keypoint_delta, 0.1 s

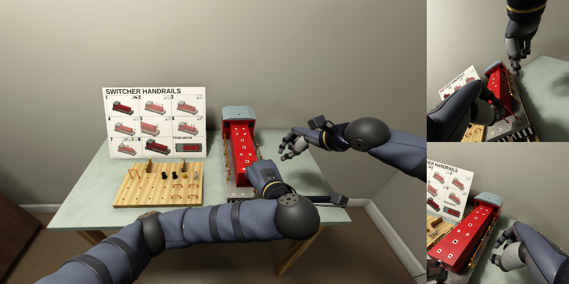R 220 398 405, -42 90 4, -2 -5 100, 4, tips 15 32 125, 16 60 125, 6 43 74, -10 40 66, -21 39 59. L 139 426 321, 0 92 40, 12 40 -91, 0, tips 15 -39 125, 17 -53 125, 6 -44 66, -10 -41 59, -21 -41 54. Base. Camera 1375, 0 65 76, 100 0 0

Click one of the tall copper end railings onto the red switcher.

R500500500t500500499i500500500m500500499r500500500l500500500 L498502500t501495499i501505498m500500500r500500500l501501501 B500500500
